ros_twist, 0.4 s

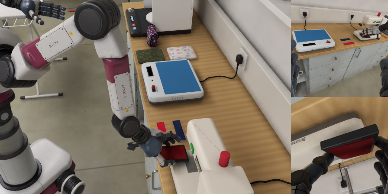R 261 -698 94, 44 -45 -77, 84 52 18, 66, tips 0 -18 148, 23 61 148, 0 65 147, -23 65 147. L 426 48 346, 21 -95 -23, -96 -25 14, 126, tips 0 76 145, 23 -74 147, 0 -74 147, -23 -74 147. Camera -337 -1046 920, 62 47 -63, 60 -80 -1

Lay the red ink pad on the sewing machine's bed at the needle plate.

right_twist: {linear: {x: -0.056, y: -0.059, z: -0.023}, angular: {x: 0.01, y: 0.00, z: 0.01}}
right_gripper: {position: 0.051}
right_thumb: {thumb_x: 0.000, thumb_y: 0.000, thumb_z: 0.000}
right_index: {index_x: 0.000, index_y: 0.000, index_z: 0.000}
right_middle: {middle_x: 0.000, middle_y: 0.000, middle_z: 0.000}
right_ring: {ring_x: 0.000, ring_y: 0.000, ring_z: 0.000}
left_twist: {linear: {x: 0.000, y: 0.000, z: 0.000}, angular: {x: 0.00, y: 0.00, z: 0.00}}
left_gripper: {position: 0.126}
left_thumb: {thumb_x: 0.000, thumb_y: 0.000, thumb_z: 0.000}
left_index: {index_x: 0.000, index_y: 0.000, index_z: 0.000}
left_middle: {middle_x: 0.000, middle_y: 0.000, middle_z: 0.000}
left_ring: {ring_x: 0.000, ring_y: 0.000, ring_z: 0.000}
